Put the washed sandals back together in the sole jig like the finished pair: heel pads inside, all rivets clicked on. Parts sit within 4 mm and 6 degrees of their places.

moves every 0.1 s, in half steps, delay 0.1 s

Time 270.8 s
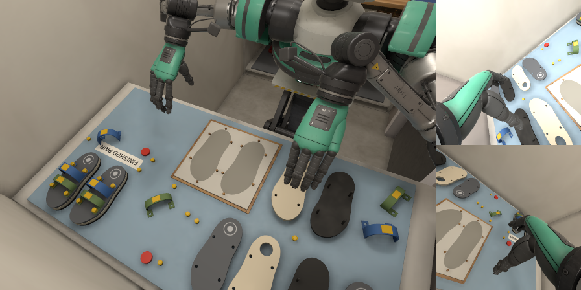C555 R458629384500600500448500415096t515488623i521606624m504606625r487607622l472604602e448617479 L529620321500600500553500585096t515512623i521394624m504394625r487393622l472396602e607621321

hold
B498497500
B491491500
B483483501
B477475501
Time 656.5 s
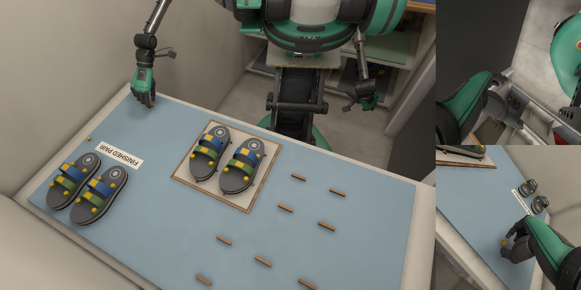C555 R414681433496600498480497402014t515527624i515568625m506544574r490540566l479539560e458610528 L635737466496561579428443540096t515512623i521394624m504394625r487393622l472396602e628661516

R498500500496500485500
R500500500499500492500
R500500500
hold
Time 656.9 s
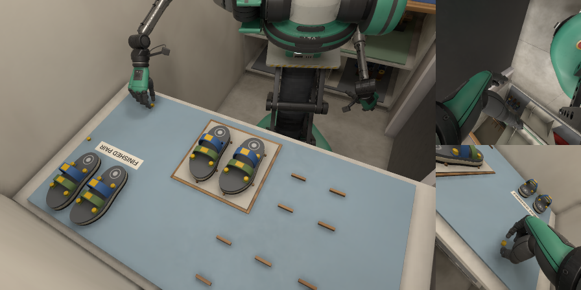C555 R414681432503600496480496402014t515527624i515568625m506544574r490540566l479539560e457612528 L635737466496561579428443540096t515512623i521394624m504394625r487393622l472396602e628661516

hold
R502504500
R502506500
R502508500
R500508498
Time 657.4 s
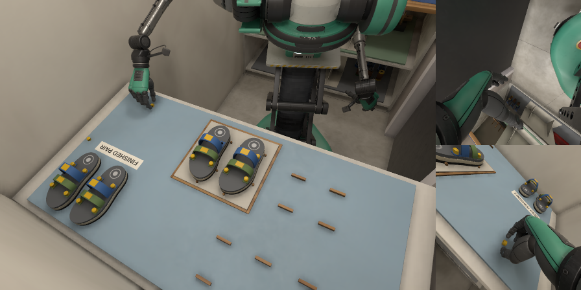C555 R414682433503600496480497402014t515527624i515568625m506544574r490540566l479539560e457612528 L635737466496561579428443540096t515512623i521394624m504394625r487393622l472396602e628661516

R500506498
R500502500
hold
hold
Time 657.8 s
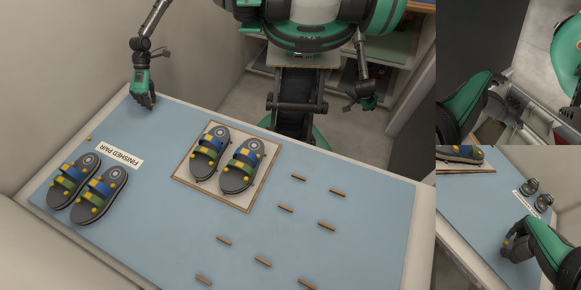C555 R414683432503600496480497402014t515527624i515568625m506544574r490540566l479539560e457612527 L635737466496561579428443540096t515512623i521394624m504394625r487393622l472396602e628661516

R498500500
R496500500
hold
R498500500
hold
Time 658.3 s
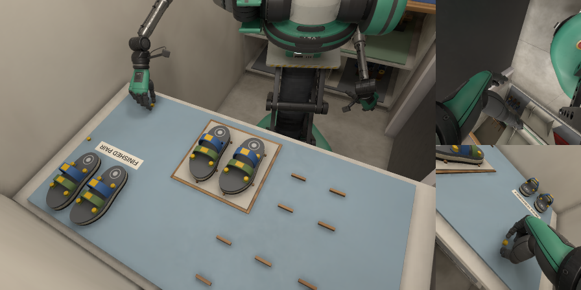C555 R414683432503600496480497402014t515527624i515567625m506544574r490540566l479539560e457613527 L635737466496561579428443540096t515512623i521394624m504394625r487393622l472396602e628661516

hold
Rt500501500i500498500
Rt500504500i500496500
Ri500496500
Rt500504500i500495500
Rt499503500i500495500
Rt499503500i500495500
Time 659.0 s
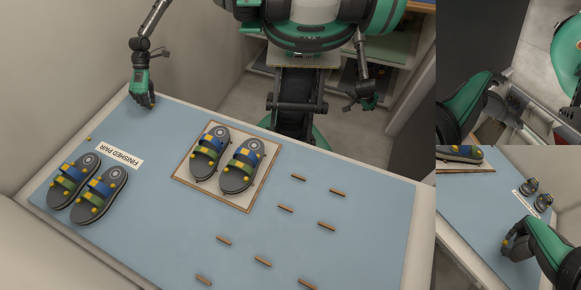C555 R414683432503600496480497402007t516531624i515562625m506544574r490540566l479539560e457613527 L635737466496561579428443540096t515512623i521394624m504394625r487393622l472396602e628661516

Rt500503500i501495500
Rt500504500i501495500
Rt500501500i500498500
R500500500t501505499i501495498m500500499r500500499l500501499
